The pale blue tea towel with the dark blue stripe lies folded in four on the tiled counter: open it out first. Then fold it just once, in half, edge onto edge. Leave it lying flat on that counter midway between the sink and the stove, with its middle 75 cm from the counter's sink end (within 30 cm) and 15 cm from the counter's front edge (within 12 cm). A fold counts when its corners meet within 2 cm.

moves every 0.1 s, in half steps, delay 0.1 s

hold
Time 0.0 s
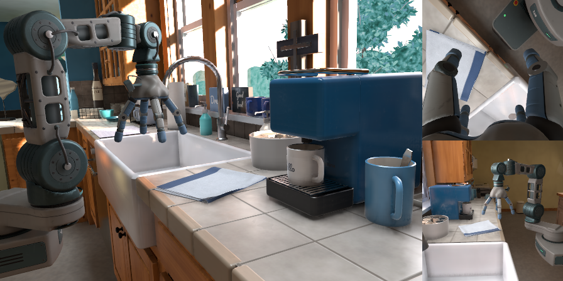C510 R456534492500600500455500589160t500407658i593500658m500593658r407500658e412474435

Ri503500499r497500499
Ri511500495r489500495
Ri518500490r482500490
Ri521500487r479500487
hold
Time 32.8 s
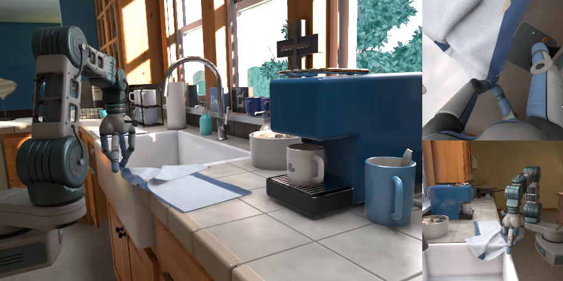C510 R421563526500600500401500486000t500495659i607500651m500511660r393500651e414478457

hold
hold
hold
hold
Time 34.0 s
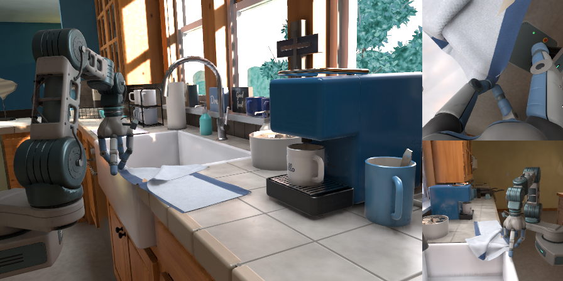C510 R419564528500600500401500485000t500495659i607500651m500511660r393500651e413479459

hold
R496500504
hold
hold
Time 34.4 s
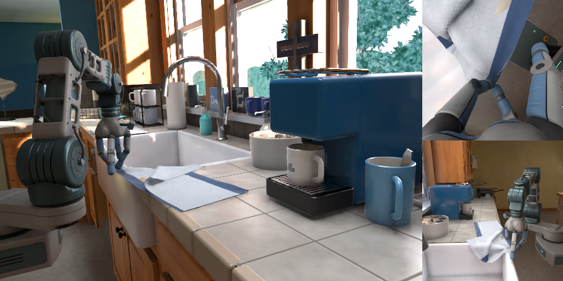C510 R416565530500600500401500485000t500495659i607500651m500511660r393500651e413479461

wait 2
Rt500502497i504500497m500494495r496500498
Rt500489500i511500492m500506497r490500493
Rt500482499i514500490m500515498r487500491
Ri513500490m500516500r488500490
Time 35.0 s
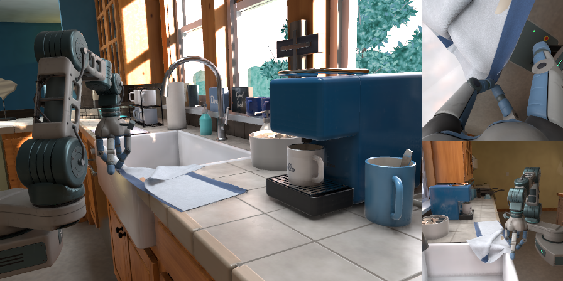C510 R416565530500600500401500485000t500492658i611500648m500510658r389500648e413479461

Rt500488499r491500493
hold
hold
Ri501500499
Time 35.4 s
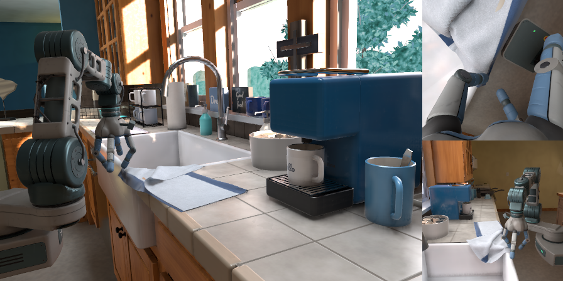C510 R416565530500600500401500485032t500474658i623500639m500526658r376500638e413479461

hold
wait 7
R502478498
R506456494500502500500
R524450472500512500500
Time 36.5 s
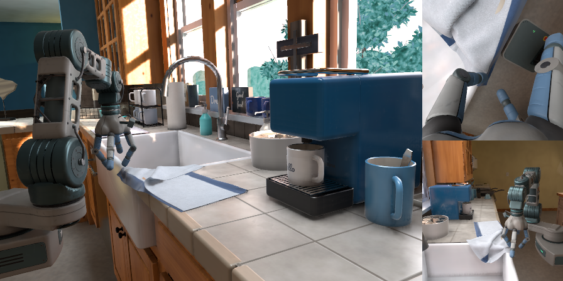C510 R417562530500600500401500485034t500473658i624500638m500526658r376500638e413479461

R546456444500522500500
R566464420500530500500
R574472408500534500500
R576478404500536498500
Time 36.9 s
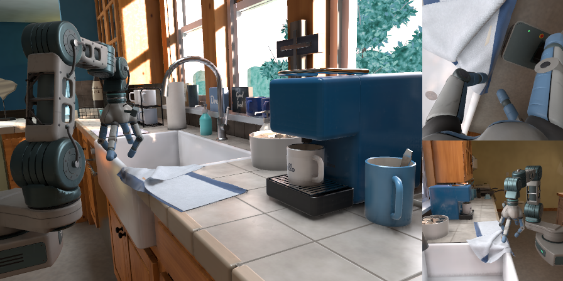C510 R427553517500600501400500502034t500473658i624500638m500526658r376500638e414476449

R578482404500536498500
R576484404500536498500
R576488404498536500500
R574494404498536500500
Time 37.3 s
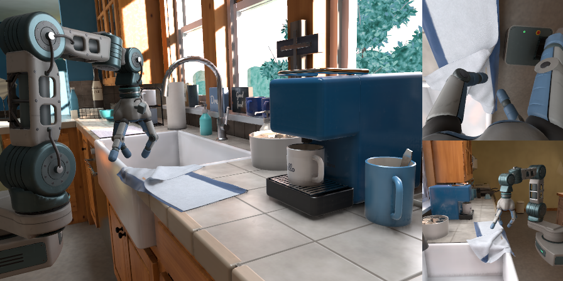C510 R444549496501600501404501529034t500473658i624500638m500526658r376500638e411475433

R572500404498534498500
R570504404498532498500
R568508404498532500500
R568512406498532500500
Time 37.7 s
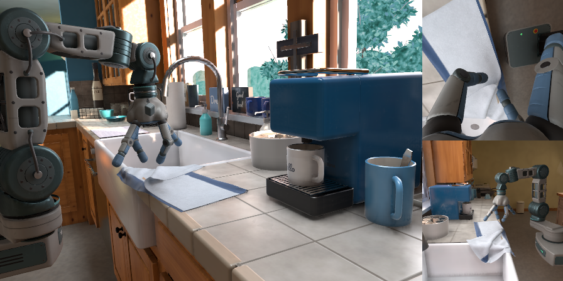C510 R459549475501600500415501552034t500473658i624500638m500526658r376500638e407475425

R566516406498532498500
R566516406498532498500
R566516408498532498500e522508488
R562516414498530498500
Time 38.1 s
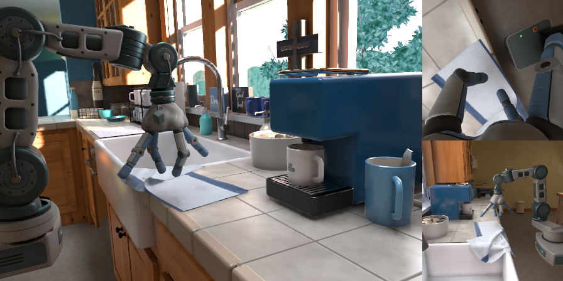C510 R473552455501600499429501571034t500473658i624500638m500526658r376500638e409475423

R552516422498526498500
R542512442500520498500
R530508460500514498500
R514502478
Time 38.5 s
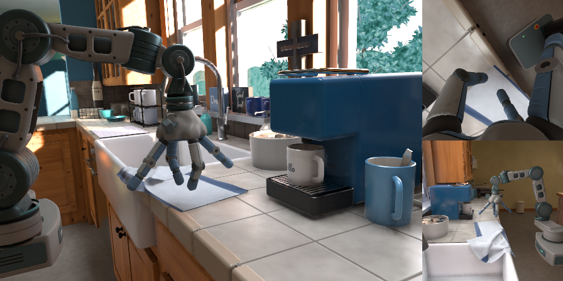C510 R483555440501600499443501582034t500473658i624500638m500526658r376500638e414477420

R504500494498502500500
hold
hold
hold
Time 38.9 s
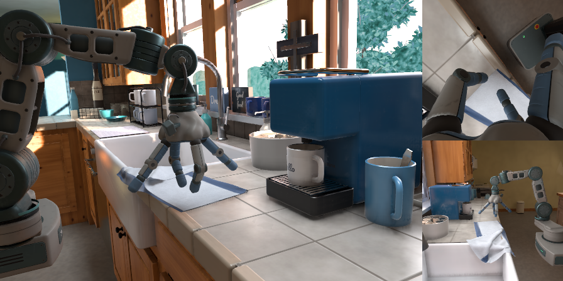C510 R484555438501600498445502583034t500473658i624500638m500526658r376500638e415477420

hold
R502504518500498500500t500489500m500512500
R504510536t500485500m500516500
R506514546500498500500
R504516546502498500500
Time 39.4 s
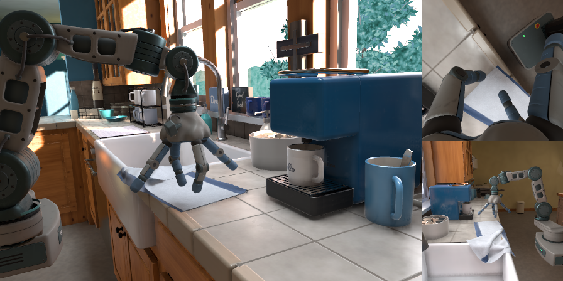C510 R485556441501600498444502583052t500464658i624500638m500535658r376500638e417477422

R504514546502498500500
R504514548502496500500
R506514548
R506514546500498500500
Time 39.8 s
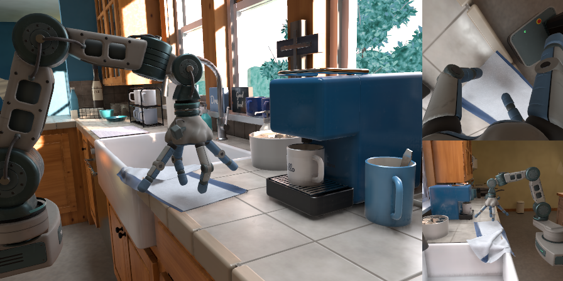C510 R486560451501600499442501582065t500458658i624500638m500542658r376500638e420478426

R506514546500498500500
R504514546502496502500
R502512536
R502512524
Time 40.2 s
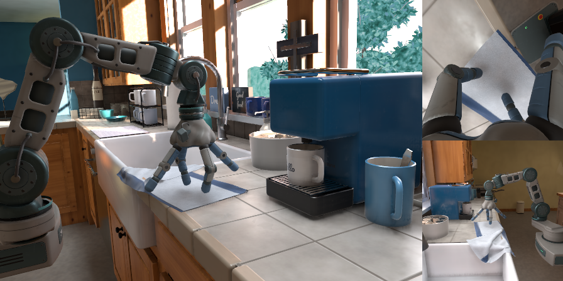C510 R487563461500600500441500580065t500458658i624500638m500542658r376500638e425479431

R502512512
R502514506
R500514500
R500512500
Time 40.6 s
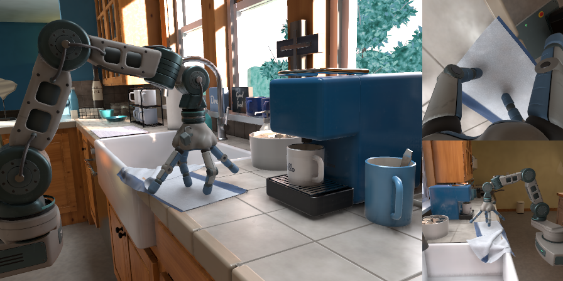C510 R488566465500600500440500580065t500458658i624500638m500542658r376500638e427480433

R498508500
hold
hold
R506504490500502500500
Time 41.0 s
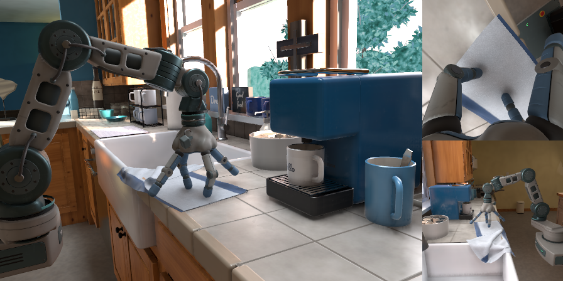C510 R487567465500600500440500580065t500458657i624500638m500542657r376500638e427480433

R512504480500506500500
R514504474500508500500t500499500
R514504472500508500500
R514504474500508500500
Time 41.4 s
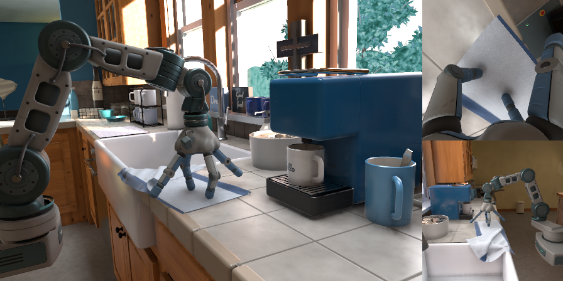C510 R490567461500600500443500582065t500459657i624500638m500543658r376500638e427480432

R514504476500508500500m500499500
R508504486498506500500
R504504494t500498501
hold
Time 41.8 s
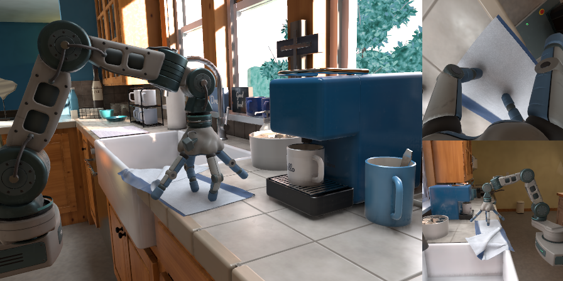C510 R492567458500600500447500585065t500459657i624500638m500542657r376500638e428481431

Rm500499500
hold
R500500496t500505500m500494500
R498484488t500512500m500488500
R496466476t500512500m500488500
